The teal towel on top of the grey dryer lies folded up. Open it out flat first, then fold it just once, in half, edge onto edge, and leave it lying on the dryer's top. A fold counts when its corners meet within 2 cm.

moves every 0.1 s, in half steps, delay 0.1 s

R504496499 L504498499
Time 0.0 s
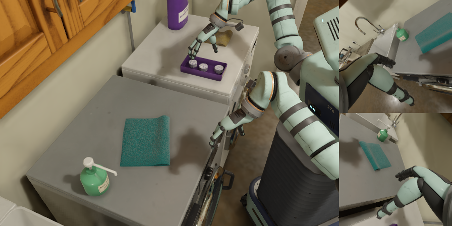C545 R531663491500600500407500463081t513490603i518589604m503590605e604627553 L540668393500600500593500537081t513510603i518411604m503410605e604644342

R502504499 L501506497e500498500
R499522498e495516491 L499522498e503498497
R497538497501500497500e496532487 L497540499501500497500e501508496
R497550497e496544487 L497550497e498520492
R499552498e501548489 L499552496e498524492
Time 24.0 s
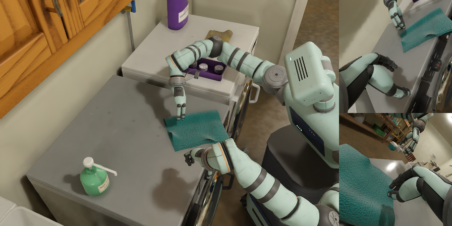C545 R507703448499598481503481402006t512530604i518549605m503549605e546686535 L521694384500600500566500425058t513496604i517425605m504425605e594680334

R489496470513476502500t501492500i500508500m500508500
R490498474515478502500t501497500i500502500m500503500
R490504476511482501500t500493500i500507500m500507500
R491512478507488502500t500497500i500502500m500502500
R495524483508492504500t500492500i500507500m500507500
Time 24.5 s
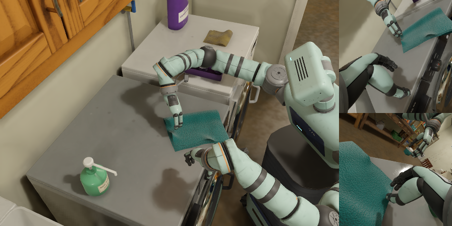C545 R504704440502600494524493403019t513524604i518555605m503555605e537686519 L521694384500600500566500425058t513496604i517425605m504425605e594680334

R496528489507492502500t500489500i500511500m500511500
R498528494t500486500i500514500m500514500
R501526497501498502500
R504526499
R503522501
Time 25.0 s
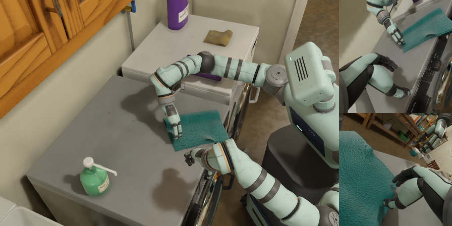C545 R502712437501600498530498405048t512509604i518570605m503570605e535689514 L521694384500600500566500425058t513496604i517425605m504425605e594680334

R503512501
hold
R502502499
hold
Rt501499501m501500501
hold
Rt501502500i500498500m501499500
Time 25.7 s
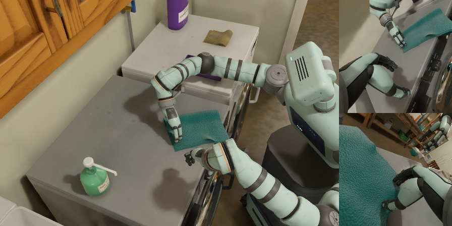C545 R502715437500600498530498405052t512507605i518572605m504571605e535691515 L521694384500600500566500425058t513496604i517425605m504425605e594680334

Rt501507500i500496500m500498500
Rt501515498i499491499m500496499
Rt502523497i499486499m500493499
Rt502523496i499486498m500492499
Rt501518496i500489498m500492499
Rt500509498i500494499
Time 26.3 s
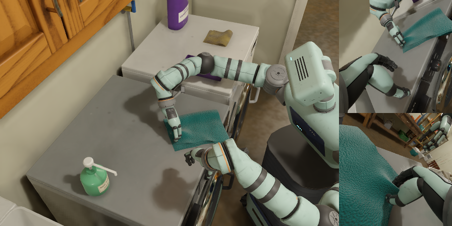C545 R502715438500600498530498405023t514525602i517559604m504564604e535691515 L521694384500600500566500425058t513496604i517425605m504425605e594680334

Rt499500500i500499500m500497500
Rt499491503i500504502m500501501
Rt499486503i500508502m500503501
Rt499486503i501508502
Rt499486502i501508501m500502501
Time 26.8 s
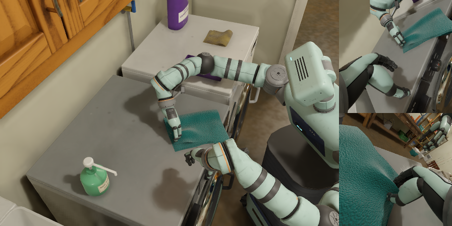C545 R502715437500600498530498405024t513524603i517558605m504562604e535691515 L521694384500600500566500425058t513496604i517425605m504425605e594680334

Rt499488502i501507501
Rt499489501i500507501
Rt500495500i500501500m500499500
Rt500503500i500497500
Rt501510499i500493499m500497500
Rt501517497i500489498m500496499
Rt502522494i499486497m500494499
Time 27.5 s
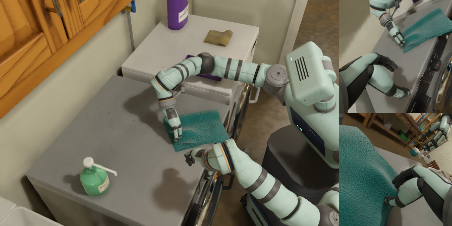C545 R502715437500600498530498405033t513517604i518563606m504563605e535691515 L521694384500600500566500425058t513496604i517425605m504425605e594680334

Rt502520494i499487497m500493498
Rt501515495m500494498
Ri500493498m500495499
R503500501t500507498i500494498m500496500
Rt501508497i500492498m500496500
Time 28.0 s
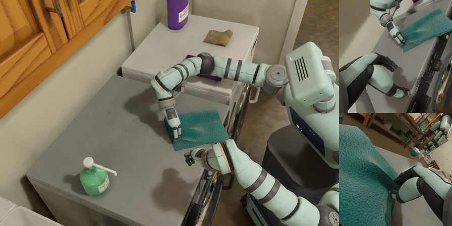C545 R502716437500600498530498405003t514537600i517550603m504554603e535691515 L521694384500600500566500425058t513496604i517425605m504425605e594680334

hold
Rt501509497i500490498m500497500
Rt501510496i500490497m500497499
hold
R503502501t501512495i500489496m500496499
hold
hold
Ri499489496m500496499
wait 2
Rt501513495
hold
Ri499488496
Rt501513494m500496499
R503500501
R503494501m500495498
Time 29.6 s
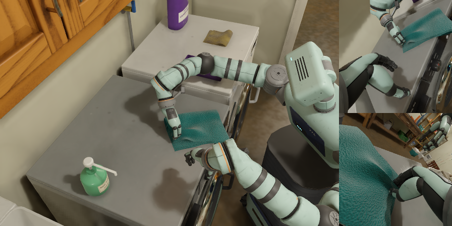C545 R502715437500600498530498405000t514537602i518550605m503550604e535691515 L521694384500600500566500425058t513496604i517425605m504425605e594680334

R501488502500502500500t501514494i499487495
R502478506497506499500
R506468513493508498500
R508460527489512499500
R510464539487518498500m501496499e520488546
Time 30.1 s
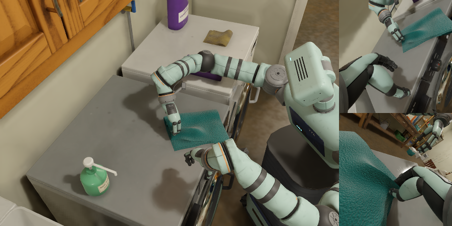C545 R502711439501600494525494403000t513537602i516549605m503549604e536690517 L521694384500600500566500425058t513496604i517425605m504425605e594680334

R513476542485524498500
R515486541483528499500
R518490545483528499500t502514493m500496498
R521490548484528501500
R525492549484528501500
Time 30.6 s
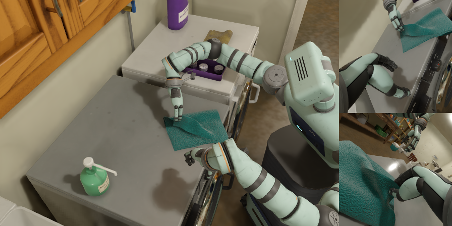C545 R506706451499598479501479402000t514537602i516549605m504548604e546687536 L521694384500600500566500425058t513496604i517425605m504425605e594680334

R530494549485526498500
R533494553485526498500
R529496546487524500500
R516496524494512500500
hold
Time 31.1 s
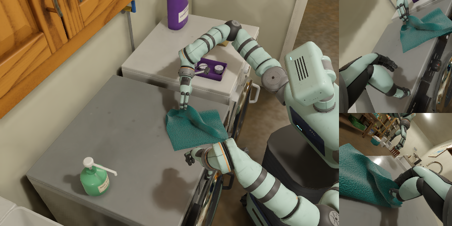C545 R513705464492594467478466408000t514537602i516549605m504548604e568675553 L521694384500600500566500425058t513496604i517425605m504425605e594680334

hold
hold
hold
hold
hold
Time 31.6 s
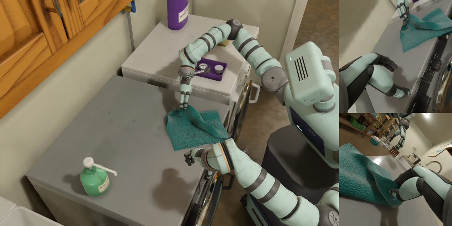C545 R512705464492594467478466408000t514537602i516549605m504548604e569674553 L521694384500600500566500425058t513496604i517425605m504425605e594680334

hold
hold
L487504540500506500500
L475510581500512500500
L470512593501514502500
L473512588501514502500t499499500
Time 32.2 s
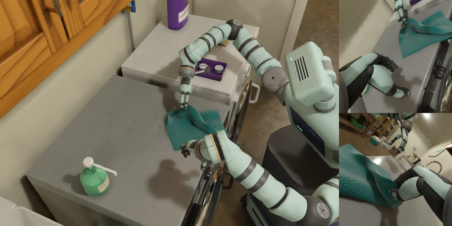C545 R512705464492594467478466408000t514537602i516549605m504548604e569674553 L517696396500600500562500421058t513496604i517425605m504425605e589680340

L474512579501514502500t499500500m500501500
L477514574503516501500t500499500
L479516567503516501500i500501500
L480514563501514502500t500499500
L482514558501514502500
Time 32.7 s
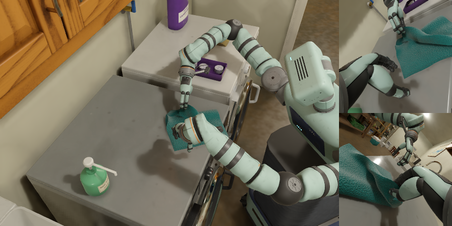C545 R512705464492594467478466408000t514537602i516549605m504548604e569674553 L509701417500600501549501413056t513495604i517426605m504426605e579682360

L486516550501514502500t500499500
L488516541501514502500t500499500
L492516534501514502500
L496516526501514502500i500501500m500501500
L496516520501514502500
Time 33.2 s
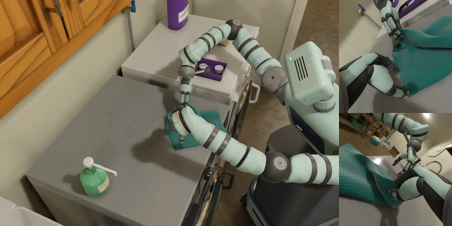C545 R512705464492594467478466408000t514537602i516549605m504548604e569674553 L504706430500600501537501407055t513494604i517426605m504426605e575683378

L500518513501512502500
L504520505501510502500
L506520500
L508518498
L508520498
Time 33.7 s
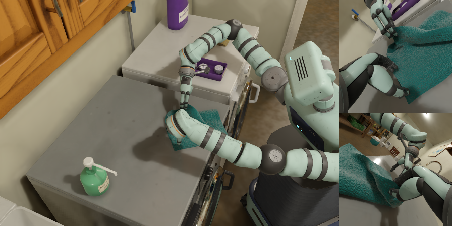C545 R512705464492594467478466408000t514537602i516549605m504548604e569674553 L503712432499600502528502404055t513494604i517427605m504427605e575684385

L506520498
L506510498
Lt500501500
hold
hold
hold
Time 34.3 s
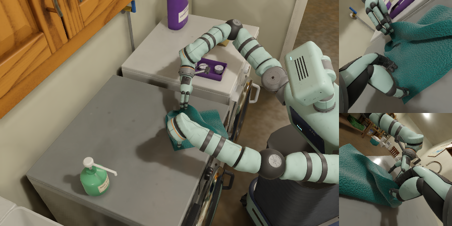C545 R512705464492594467478466408000t514537602i516549605m504548604e569674553 L503716432499600502528502404055t513494604i517427605m504427605e574687383

Li501500500
Lt500496500i500502500m500501500
Lt501488500i500508500m500504500
Lt501479498i500513499m500507499
Lt501476497i500515499m500509499
Lt501478496i500514498m500510499
Lt501489498i500509499m500508500
Lt500497499i500504499m500505500
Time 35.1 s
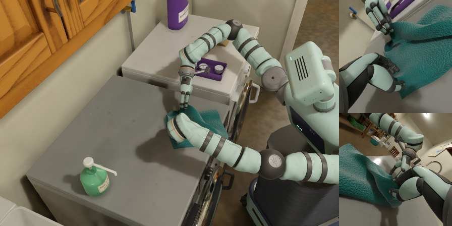C545 R512705464492594467478466408000t514537602i516549605m504548604e569674553 L503716432499600502528502404023t513474603i518441605m504436604e574687383

Lt500507501i500498500m500501500
Lt499514502i500493501m500497500
Lt499515503i500491502m500496501
Lt499514502i500491501m500496501
Lt500512502i500492501
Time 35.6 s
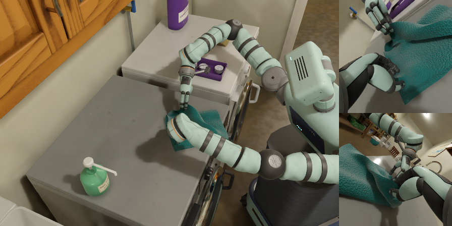C545 R512705464492594467478466408000t514537602i516549605m504548604e569674553 L503716432499600502528502404027t513478603i518440605m504437604e574687383

Lt500511500m500499500
Lt500510500i500496500
Lt500498500i500501500
Lt501488499i500506499m500503500
Lt502479496i500511498m500505499
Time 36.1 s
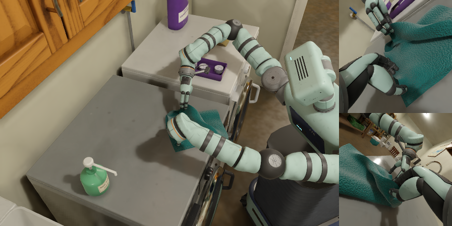C545 R512705464492594467478466408000t514537602i516549605m504548604e569674553 L503716432499600502528502404039t512487604i518434605m504435605e574687383

Lt502476494i500515497m500507498
Lt502481494m500506498
Lt501488496i500508498m500506499
L506498498t500493498i500507499m500505500
Lt500495499m500504500
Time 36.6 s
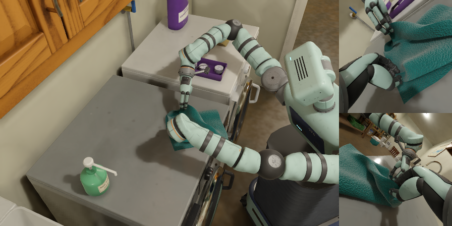C545 R512705464492594467478466408000t514537602i516549605m504548604e569674553 L503716432499600502528502404006t515463599i518447603m504443603e574688383

Lt500495499i500507498m500504499
L506500498t500494498i499508497m500504499
Lt500493498m500504500
Li499509498
hold
Lt500492497i500510497m500504499
Li500510497m500505499
Lt500490496
Li500511496m500505498
Lm500505498
Lm500506498
hold
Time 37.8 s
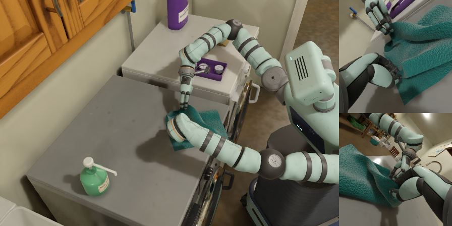C545 R512705464492594467478466408000t514537602i516549605m504548604e569674553 L503716432499600502528502404000t515461601i517449604m503448604e574688383

hold
R502494499500502500500 L507490496500496500500t500490496
R503492501500504500500 L506478494500494500500
R501488502 L506470494502494499500i500512496
R501484504501504502500 L508466493503492501500t500489495
R499482504498506501500 L510464491503490503500
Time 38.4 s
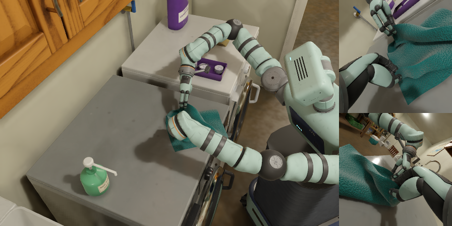C545 R512703464492594467476466409000t514537602i516549605m504548604e570674553 L503712432499600503532503405000t515461601i518449604m503453603e574686382

R498482507498508501500 L512462486506486505500m501502500e504490459
R496478508500510500500 L516460476510478505500i499513496
R495472510500514500500 L520456462513472509500t500489495
R491468513499516503500 L523456451513470509500
R488464516499516503500 L527454444513470509500t501487495i498513495m500502500
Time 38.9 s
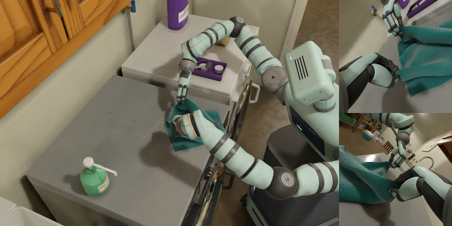C545 R510698467488594467467465412000t514537602i516549605m504548604e572672554 L506701425492599509550512414000t514461601i519449605m504455603e577684365

R486460521498516501500 L529452439513470509500t501487494m500502499
R482458524498516501500 L531450436513470509500i498514494
R482456522499516503500 L530450441513470509500t501487494m500502499
R480454523499516503500 L525448446511470509500
R479454525499516503500 L520448456512470511500
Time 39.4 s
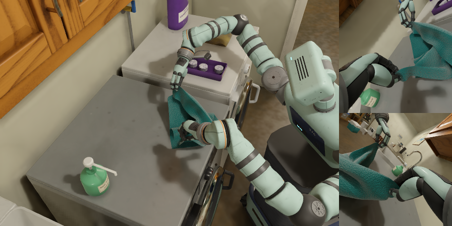C545 R504687473482593468454463419000t513537602i516549605m504548604e575669554 L513688409479596517571527435000t513460602i517449605m504456603e587682342

R477456526497516503500 L517450467512470511500
R471454530492520509500 L511450474510472514500
R466452533488522514500 L504448478507472517500
R459450536486524517500 L495446478505472517500
R452448540486524517500 L489446478506472519500
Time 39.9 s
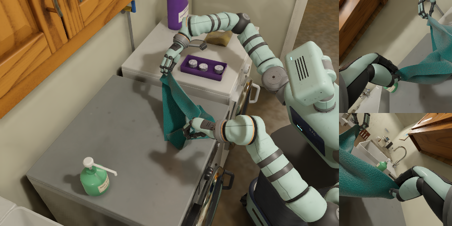C545 R495674481469589465444454432000t514537602i516549605m504548604e577668554 L514674401461590517581543460000t513460602i517449605m504456603e595675334

R445446540486524517500 L483448478506472519500e504478505
R442446537486524517500 L476448476506472519500
R440448531486524517500 L473448475506470519500
R443450524486524517500 L472452477506470519500
R443454513484524517500 L469456480504472520500
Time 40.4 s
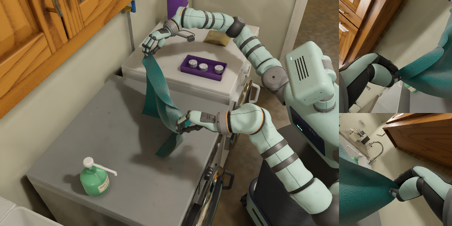C545 R477660491449578463439437453000t514537602i516549605m504548604e571671553 L507660394442581508580559486000t513460602i517449605m504456603e596669335

R446458502487524519500e444532473 L467460483504474520500
R446462489492520515500i500487495e441528464 L463464482503482518500
R445464484495518512500 L461466481500490515500
R442466480495518512500 L454468481500494515500
R439468477497518511500 L449470478500496515500
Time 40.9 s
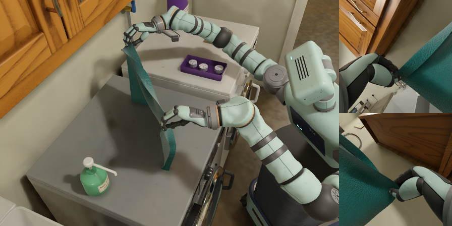C545 R460650490433567468440426471000t514537602i516549605m504548604e556679545 L495650389429571499571571501000t514460602i517449605m504456603e592667342

R434470476497516511500 L444472475498496515500
R431470473497516511500 L442472474498496515500
R427472472497518511500 L437474473500496515500
R424476469497518511500 L432476471501496516500
R421478468498518513500 L429480467499494517500
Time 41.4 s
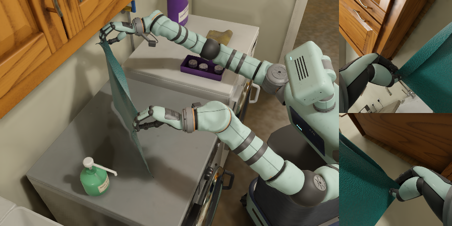C545 R439643483423560477443420483000t514537602i516549605m504548604e541680524 L477643382421561496561579503000t514460602i517449605m504456602e586668351

R425480469497516511500 L432484471498494515500
R459488481498510507500 L462488480
L495492491
R507494502
R506496500501502502500
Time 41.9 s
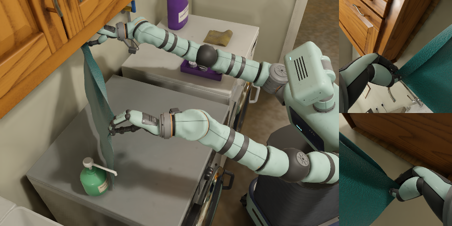C545 R426640478418555483446416489000t514537602i516549605m504548604e536673503 L465640377417555494555583504000t514460602i517449605m504456602e581666368

R506498498
hold
hold
hold
hold
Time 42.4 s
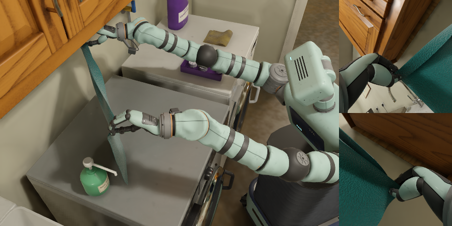C545 R426640478418554484447416489000t514537602i516549605m504548604e536673503 L465640377417555493555584504000t514460602i517449605m504456602e581666368

hold
hold
hold
hold
hold
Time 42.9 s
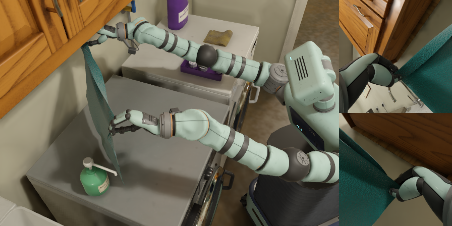C545 R426640478418554484447416489000t514537602i516549605m504548604e536673503 L465640377417555493555584504000t514460602i517449605m504456602e581666368

hold
hold
hold
hold
hold
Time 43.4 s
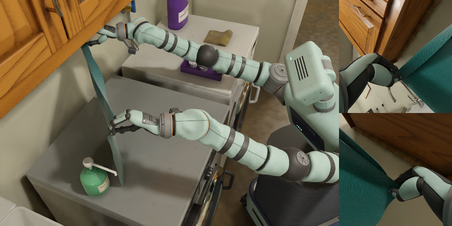C545 R426640478418554484447416489000t514537602i516549605m504548604e536673503 L465640377417555493555584504000t514460602i517449605m504456602e581666368

hold
hold
hold
hold
hold
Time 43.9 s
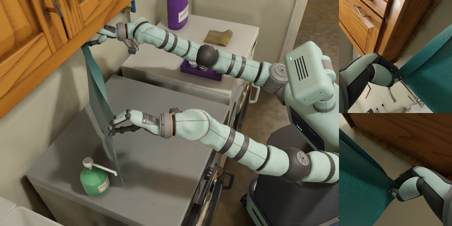C545 R426640478418554484447416489000t514537602i516549605m504548604e536673503 L465640377417555493555584504000t514460602i517449605m504456602e581666368

hold
hold
hold
R514514504501496497500 L515514500501500497500
R523530507501492491500 L524532503502500493500
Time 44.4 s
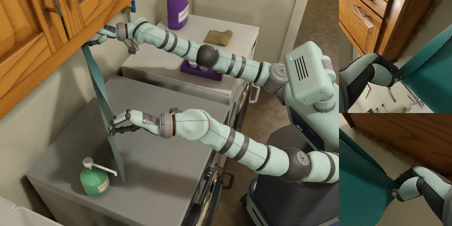C545 R426640478418555483447416489000t514537602i516549605m504548604e536673503 L465640377417555493555583504000t514460602i517449605m504456602e581666368

R531540511504490484500 L534542508502498485500e508518451
R540544513507488481500e509524550 L541546510502496479500
R549550516506486479500 L550552514502494474500
R557554522507486477500 L558556518504494474500
R561560523507486475500 L562562518504494474500
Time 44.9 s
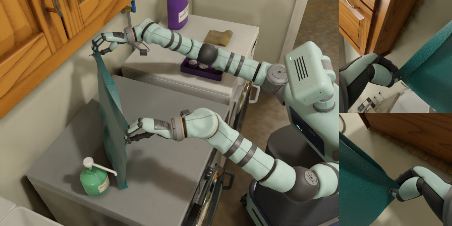C545 R435654481429568479436426479000t514537602i516549605m504548604e538681517 L475654381427568491568573508000t514460602i517449605m504456602e584669356

R563560520507486475500 L562562518504496474500
R563558520507488477500 L562560518502496474500
R561556521508488479500 L560558519502494474500
R561556521508490479500 L560556519503494476500
R561556521509492481500 L560556517504496478500e509510481
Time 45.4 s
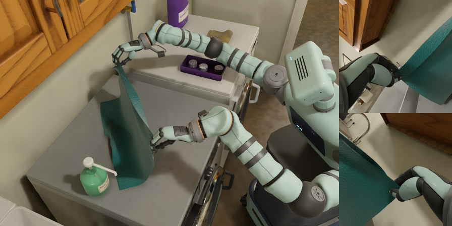C545 R451671487447582478425442467000t514537602i516549605m504548604e547685535 L491671387445583491582556515000t514460602i517449605m504456603e586674347

R560556519509492481500 L562558517504496478500e511506480
R560554519507492481500e546484540 L562556518504496478500
R560552519507492483500 L560554519504496480500
R560552519507492483500 L560552517504496480500
R560550519507492483500 L557552516504496480500
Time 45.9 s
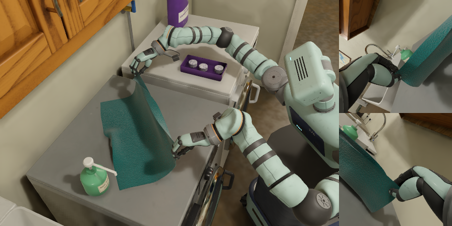C545 R467687493461590481420457458000t514537602i516549605m504548604e560681548 L507688392461592492589540520000t514460602i517448605m504456603e589675342

R558546518507494483500 L553548517503496482500
R555544516506496486500 L553546515502498485500
R553544517505496490500 L551544516502500487500
R553540517505496490500 L550542514503500489500i500516494
R551538518505496490500 L548542514501500491500
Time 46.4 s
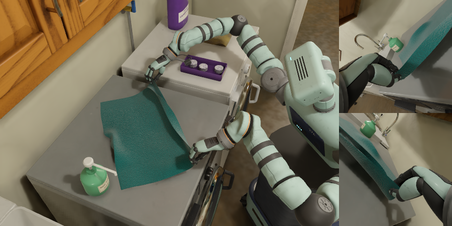C545 R481701498473595485418469453000t514537602i516549605m504548604e574670554 L521702397474596494594527523000t514460602i517448605m504456603e590677340

R549538516505496490500 L546540515501500491500
R548536514503498491500 L546538515503500491500
R548532512503498491500 L544536514501500491500
R543528512504498492500 L541532510501500491500
R528516508503498495500 L525516507
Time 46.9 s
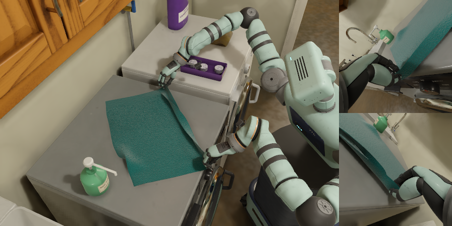C545 R494712502480597488417477450000t514537602i516549605m504548604e585661554 L533714401481598495595519523000t515460602i519448606m504456603e590678338

L511502501
hold
hold
hold
hold
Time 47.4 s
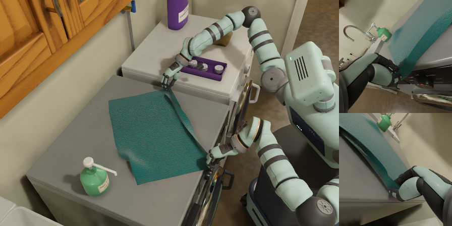C545 R496714503482598489417479449000t514537602i516549605m504548603e586660554 L535715402483598496596518523000t515460602i519448606m504456602e591678338

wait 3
R504496501
hold
hold
R492484496499502503500 L492484496499502503500
R479468492496502508500 L476464489498502507500
R469458489495502510500 L464450484499500511500
R464454486495502512500 L459446481498500513500
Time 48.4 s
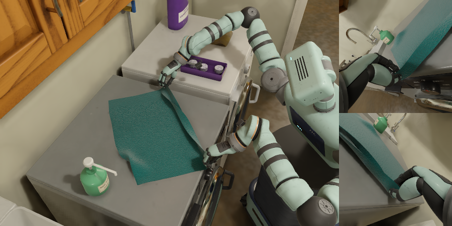C545 R492709501479597487417475450000t514537602i516549605m504548603e585661554 L531710400480598495595521522000t515460602i519449606m504456603e591678338

R464452484495504512500 L456444480498500513500
R462452485493504511500 L454440481498500513500
R460450485493504513500 L452438479496500516500
R460450485494506514500 L448434480495502518500
R457448484494506514500 L445430479496504520500
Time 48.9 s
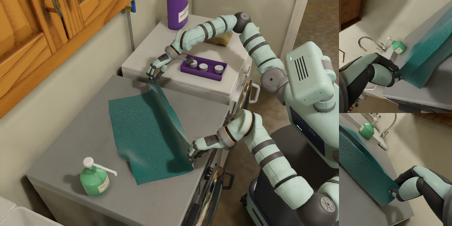C545 R480697497468593483418464455000t514537602i516549605m504548603e577666554 L517694395468594492592533521000t515460602i519449606m504456603e591676339

R454446481492506515500 L442426476496504522500
R454446481492508515500 L440426475496504522500
R454446481495508516500e435556474 L439424477496506522500
R454448479495506516500e439542466 L440426477496506522500
R454448479493506517500 L442426476496504522500
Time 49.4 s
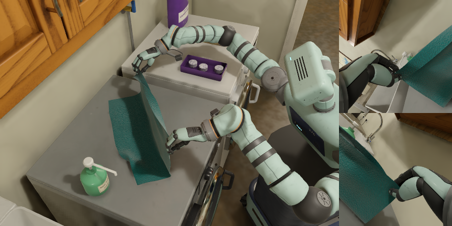C545 R466683492455587479421451463000t514537602i516549605m504548603e563680550 L499675389451586491585550516000t515460602i519449606m504456603e588674343

R456448480495508516500 L443430478496504522500
R459452481495508516500 L445434479498506521500
R459452481495508516500 L449436478499506523500
R459452481495508516500 L452438479497506524500
R461454481495508518500 L452438479497506524500
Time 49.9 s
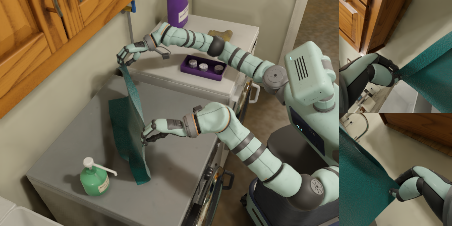C545 R453669486442579478427438471000t514537602i516549605m504548603e550686539 L482657382435575491575566510000t515460602i519449606m504456603e585671350

R461456481495508518500 L450440482499506523500
R461456483495508516500 L453442483499506523500
R463456482495510516500 L455444483497506524500
R474466485496508514500 L469458487497504518500
L492480494
